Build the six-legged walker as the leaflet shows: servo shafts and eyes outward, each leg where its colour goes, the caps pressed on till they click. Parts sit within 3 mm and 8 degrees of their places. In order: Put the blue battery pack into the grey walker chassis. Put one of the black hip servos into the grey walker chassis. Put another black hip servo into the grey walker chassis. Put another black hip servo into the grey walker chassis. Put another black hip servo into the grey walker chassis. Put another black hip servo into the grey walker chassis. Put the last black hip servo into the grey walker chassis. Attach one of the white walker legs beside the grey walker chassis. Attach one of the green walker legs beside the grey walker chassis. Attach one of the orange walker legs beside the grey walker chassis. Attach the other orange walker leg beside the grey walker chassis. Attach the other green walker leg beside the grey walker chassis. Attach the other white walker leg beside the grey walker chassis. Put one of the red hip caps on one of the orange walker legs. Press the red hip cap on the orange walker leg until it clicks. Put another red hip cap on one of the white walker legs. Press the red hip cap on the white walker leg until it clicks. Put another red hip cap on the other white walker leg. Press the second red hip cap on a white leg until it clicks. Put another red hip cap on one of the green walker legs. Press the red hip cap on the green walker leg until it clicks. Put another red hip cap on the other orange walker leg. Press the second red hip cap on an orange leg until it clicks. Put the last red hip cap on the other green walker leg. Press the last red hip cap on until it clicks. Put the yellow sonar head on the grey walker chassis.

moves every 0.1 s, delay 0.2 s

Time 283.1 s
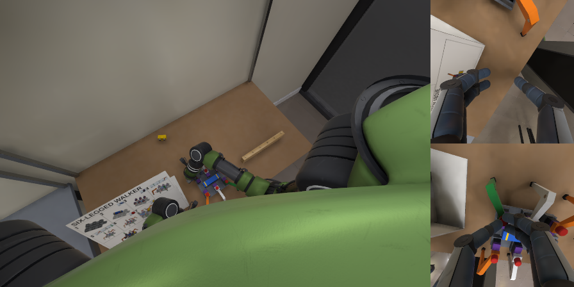C568 R474727302500600500563499578000t500493643i512508645m488510646e555654267 L470723250499600500582501443040t500529646i512472647m488472647e423638186

Rt500501500m500498500
Rt500502500i500498500m500498500
Rt500499503i500499502m500499502
Rm500498501
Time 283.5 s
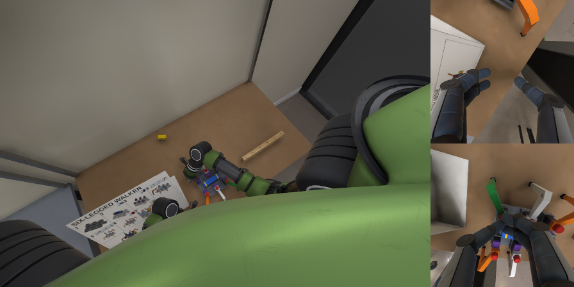C568 R474725302500600500563499578000t500495646i512507647m488506647e555654267 L470723250499600500582501443040t500529646i512472647m488472647e423638186

Ri500498502
Rt500501500i500499500
Rt500505498i500497499m500496499
Rt500506497i500496498m500495498
Rt500506497i500495498m500495498
Rt500501499i500499499m500498499
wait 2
Rt500503499i500498499m500497499
Rt500502499m500498499
Rt500497500i500503500m500502500
Rt500488501i500510501m500511501
Rt500483501i500515501m500516500
Rt500485500i500513500m500515500
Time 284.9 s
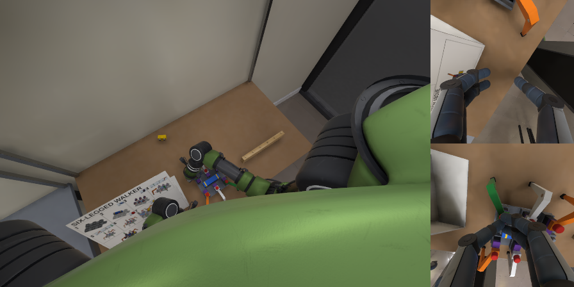C568 R474725302500600500563499578000t500494645i512506646m488505646e555654267 L470723250499600500582501443040t500529646i512472647m488472647e423638186

Rt500491500m500509500
Ri500504500
hold
hold
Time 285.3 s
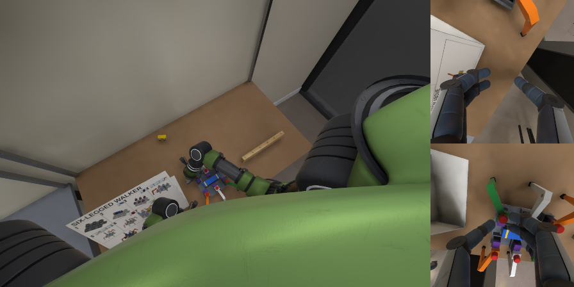C568 R474725302500600500563499578025t500478645i512520646m488521647e555654267 L470723250499600500582501443040t500529646i512472647m488472647e423638186

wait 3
R500500500
hold
hold
R501503500500500501500
R501506500t500501500m500499500
R501508500t500504499i500497499m500497499
R501508500t500501500i500499500m500499500
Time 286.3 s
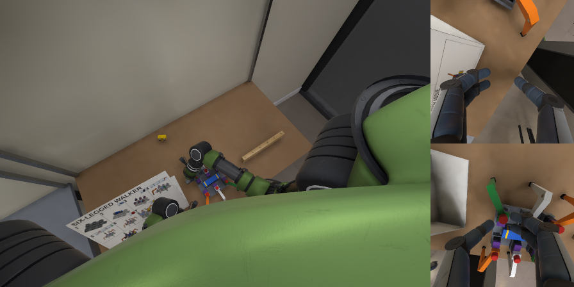C568 R474726302500600500563500578026t500478646i512521647m488521647e555654267 L470723250499600500582501443040t500529646i512472647m488472647e423638186

R500507500
R501505500
hold
hold
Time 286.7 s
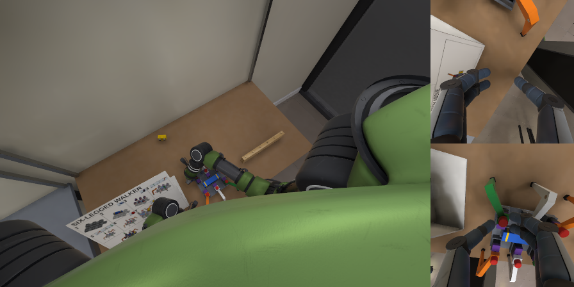C568 R474729302500600500563500578024t500479645i512520646m488520647e554654267 L470723250499600500582501443040t500529646i512472647m488472647e423638186

hold
R500500499t500505500i500495500m500495500
hold
Rt500505500i500495500m500495500
Rt500505500i500495500m500495500
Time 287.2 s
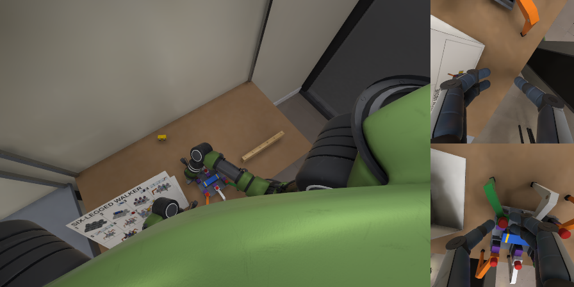C568 R474729302500600500563500578018t500482646i512517647m488517647e555654267 L470723250499600500582501443040t500529646i512472647m488472647e423638186

Rt500505500i500495500m500495500
R501500500t500505500i500495500m500494500
Rt500500499i500495500m500499500
Rt500502499i500499500m500497499
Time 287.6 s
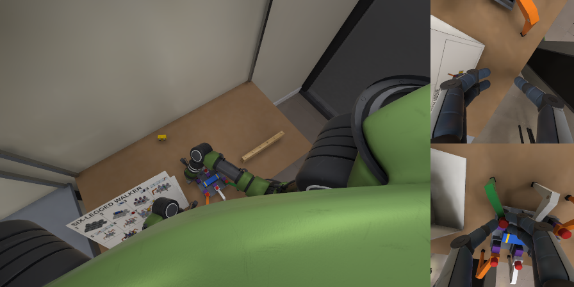C568 R474729302500600500563500578010t500486646i512513647m488514647e555654267 L470723250499600500582501443040t500529646i512472647m488472647e423638186

Rt500506498i500498499m500495498
Rt500510497i500496498m500493497
R500499500t500508497
R500498500
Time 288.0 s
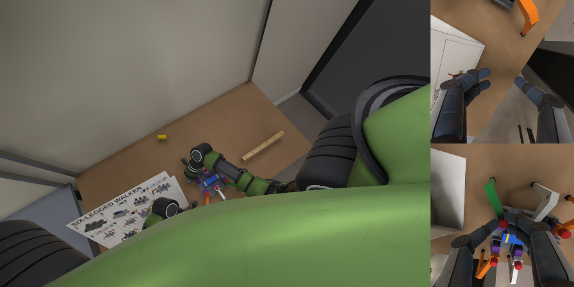C568 R474729302500600500563500578008t500487646i512511647m488513647e555654267 L470723250499600500582501443040t500529646i512472647m488472647e423638186

R500497500
hold
hold
hold
